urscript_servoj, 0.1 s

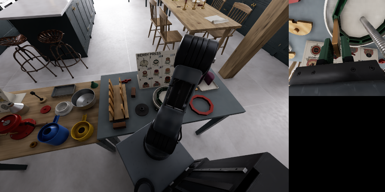R joints 58 26 109 0 44 -54, 290 -366 932, 0 -1 -100, 6 100 -1, 20. Torso joints 505. Base. Camera 0 127 1522, 48 -31 -82, -55 -84 0
servoj([1.0070, 0.4540, 1.9080, -0.0068, 0.7757, -0.9431])
rq_move(200)
set_torso([0.505])
set_base([0.000, 0.000, 0.0000])

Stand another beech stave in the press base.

sync()
